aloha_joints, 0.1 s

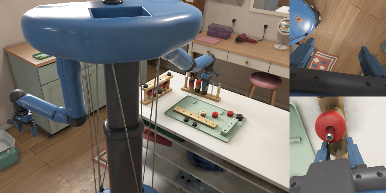R joints 53 46 38 0 -84 -93, 441 -695 870, 0 0 -100, 64 -77 0, 38. L joints 62 -9 118 0 -109 -102, 220 472 864, 0 0 -100, 64 77 0, 94. Torso joints 721. Base. Camera -1007 152 1768, 82 -23 -52, -26 -97 2
[1.074, -0.160, 2.055, 0.003, -1.896, -1.773, 1.00, 0.925, 0.811, 0.661, -0.001, -1.472, -1.621, 0.40, 0.721, 0.000, 0.000, 0.000]

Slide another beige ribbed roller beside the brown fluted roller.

[1.073, -0.160, 2.056, 0.003, -1.896, -1.772, 1.00, 0.925, 0.811, 0.659, -0.001, -1.470, -1.621, 0.57, 0.721, 0.000, 0.000, 0.000]
